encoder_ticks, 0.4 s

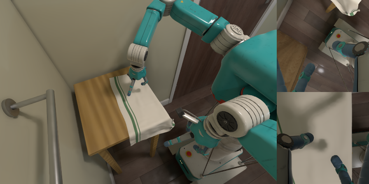R joints 107 84 -110 112 97 -77 -83, 424 -408 841, -5 -20 -98, -62 77 -13, 43, tips 0 -28 123, 94 0 110, 0 28 123, -95 0 110. L joints 109 35 -77 103 -77 76 -10, 396 -19 927, 6 -18 -98, -19 -97 17, 43, tips 0 28 123, 96 0 109, 0 -28 123, -96 0 109. Torso joints 314. Camera 613 60 1383, -24 -58 -78, -91 42 -3
3265,2998,792,3326,3149,1167,1099,43,0,-28,123,94,0,110,0,28,123,-95,0,110,3284,2444,1172,3220,1178,2908,1937,43,0,28,123,96,0,109,0,-28,123,-96,0,109,314

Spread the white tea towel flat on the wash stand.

3211,2970,840,3242,3232,1262,988,43,0,-28,123,97,0,108,0,29,124,-96,0,109,3266,2475,1188,3146,1228,2956,1831,43,0,29,123,96,0,109,0,-28,123,-96,0,108,314
